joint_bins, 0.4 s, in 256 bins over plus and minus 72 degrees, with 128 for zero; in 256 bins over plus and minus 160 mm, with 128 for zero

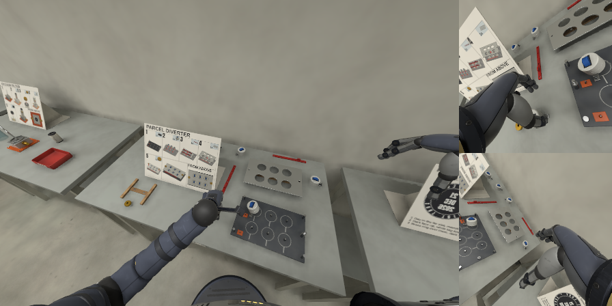R joints 2 59 53 129 84 -114 9, 334 -433 426, 1 1 -100, 98 17 1, 96, tips 15 -12 123, 21 106 124, 4 106 125, -13 107 122, -28 104 102. L joints 12 16 -49 117 -7 -86 48, 420 33 92, -1 -2 -100, -100 8 1, 64, tips 15 -7 124, 23 -86 125, 7 -86 126, -10 -40 66, -21 -39 59. Torso joints 856. Base. Camera 131 -3 719, 70 -3 -71, -4 -100 0

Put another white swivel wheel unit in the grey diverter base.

84 107 146 133 120 152 103 255 128 128 128 128 128 128 128 128 128 128 128 128 128 128 128 119 132 135 130 118 124 144 171 128 128 128 128 128 128 128 128 128 128 128 128 128 128 129 129 128 128 128
